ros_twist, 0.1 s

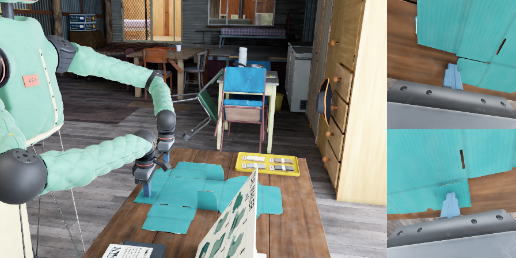R 585 -43 21, -1 13 -99, 4 -99 -13, 0. L 570 233 12, 0 1 -100, 5 -100 -1, 0. Base. Camera 1018 -1161 646, -22 93 -30, 97 23 1

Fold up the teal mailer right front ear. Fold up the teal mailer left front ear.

right_twist: {linear: {x: 0.001, y: 0.000, z: -0.016}, angular: {x: 0.00, y: 0.00, z: 0.00}}
right_gripper: {position: 0.000}
left_twist: {linear: {x: -0.001, y: -0.004, z: 0.024}, angular: {x: -0.16, y: 0.00, z: -0.03}}
left_gripper: {position: 0.000}
cmd_vel: {linear: {x: 0.000, y: 0.000}, angular: {z: 0.00}}
